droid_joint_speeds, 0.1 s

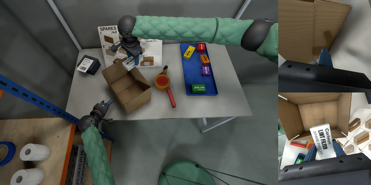R joints 65 24 -72 83 66 -93 134, 865 -42 259, 0 0 -100, 98 18 0, 49. L joints 10 17 -9 92 64 -59 16, 797 178 86, 48 -71 -52, -3 58 -81, 0. Torso joints 915. Base. Camera 414 157 845, 40 -19 -90, -52 -85 -6

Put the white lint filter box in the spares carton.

[0.03, -0.35, -0.11, -0.44, -0.10, 0.18, 0.35, 0.58, 0.00, 0.00, 0.00, 0.01, 0.00, 0.00, 0.01, 1.00, -0.003, 0.000, 0.000, 0.00]
